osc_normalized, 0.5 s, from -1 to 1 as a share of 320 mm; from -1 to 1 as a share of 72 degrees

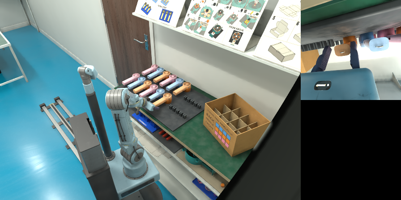R 333 250 46, 77 17 -62, -21 98 0, 52. Base. Camera -178 -881 1085, 32 71 -63, 89 -46 -7

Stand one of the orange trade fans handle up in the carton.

[0.000, -0.001, 0.000, 0.000, 0.000, 0.000, 0.74, 0.000, 0.000, 0.000]
